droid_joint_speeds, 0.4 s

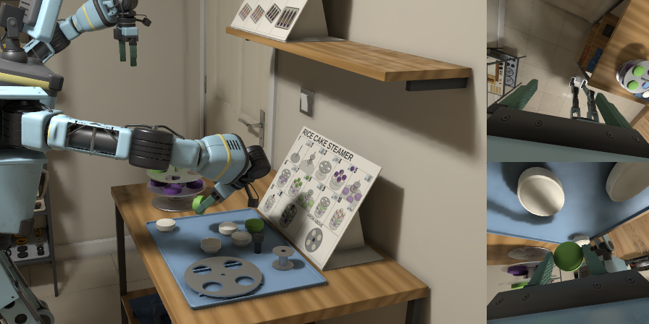R joints 100 46 -103 56 -46 100 55, 481 -346 87, -47 52 -71, -74 -67 0, 54. L joints 135 45 -88 81 -72 115 -139, 481 309 403, 0 0 -100, 0 -100 0, 110. Torso joints 484. Base. Camera -163 -1718 725, 46 83 -32, 88 -48 2

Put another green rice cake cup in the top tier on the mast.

[0.30, 0.01, -0.15, 0.53, -0.27, -0.32, 0.25, 0.55, -0.01, 0.00, 0.00, 0.00, 0.00, 0.00, 0.00, 0.00, 0.001, 0.000, 0.000, 0.000]
